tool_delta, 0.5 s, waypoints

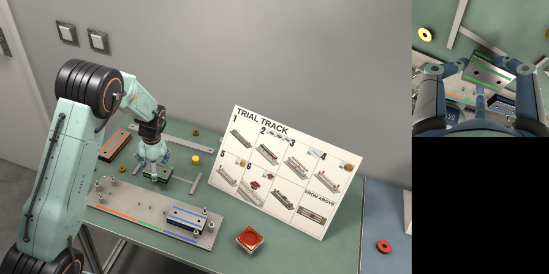R -123 948 764, 0 100 0, 94 0 -35, 55, tips 0 -32 146, 31 17 146, -34 19 146. Base. Camera 1011, 4 71 70, 100 -6 0

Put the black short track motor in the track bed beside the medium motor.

R459517483499500499485t500521491i470486487m531485487 B500500500
